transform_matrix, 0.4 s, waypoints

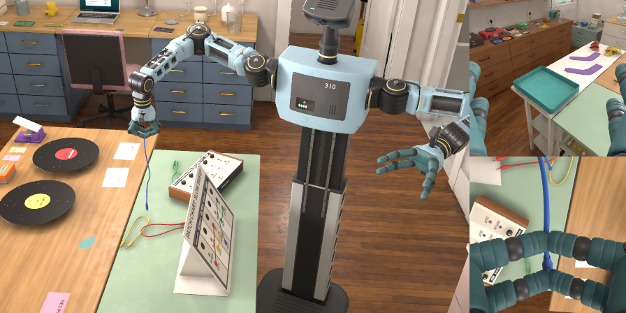R 291 -584 375, 0 -1 -100, 46 -89 0, 0, tips 19 -5 108, 19 5 108, -19 6 107, -19 -4 107. L 545 328 631, 88 -45 -15, -45 -89 0, 112, tips 19 66 131, 19 -66 131, -19 -66 131, -19 66 131. Base. Camera 1701 345 1374, -78 -32 -54, -39 92 2
right matrix: 0.889 0.458 -0.001 0.291 0.458 -0.889 -0.006 -0.584 -0.003 0.005 -1.000 0.375; gripper: 0.000; thumb: 0.019 -0.005 0.108; index: 0.019 0.005 0.108; middle: -0.019 0.006 0.107; ring: -0.019 -0.004 0.107
left matrix: 0.137 -0.455 0.880 0.545 -0.066 -0.891 -0.450 0.328 0.988 0.003 -0.152 0.631; gripper: 0.112; thumb: 0.019 0.066 0.131; index: 0.019 -0.066 0.131; middle: -0.019 -0.066 0.131; ring: -0.019 0.066 0.131
base: 0.000 0.000 0.000

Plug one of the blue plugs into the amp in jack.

right matrix: 0.889 0.458 0.000 0.291 0.458 -0.889 -0.006 -0.584 -0.003 0.005 -1.000 0.375; thumb: 0.019 0.003 0.101; index: 0.019 -0.008 0.096; middle: -0.019 -0.006 0.097; ring: -0.019 0.007 0.097
left matrix: 0.137 -0.455 0.880 0.545 -0.065 -0.891 -0.450 0.328 0.988 0.005 -0.152 0.631
